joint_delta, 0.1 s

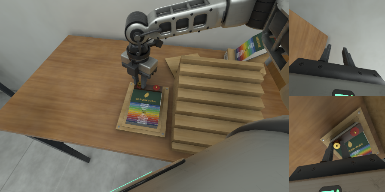R joints 90 39 -103 106 -94 78 125, 418 -141 64, 0 0 -100, -84 -55 0, 24. L joints 110 66 -134 116 164 39 -154, 568 279 194, 96 -15 -23, 23 -4 97, 36. Torso joints 486. Base. Head -23 55. Camera 107 -28 448, 53 -22 -82, -39 -92 0

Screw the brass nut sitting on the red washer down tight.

R500500500501500500491510 B500500500
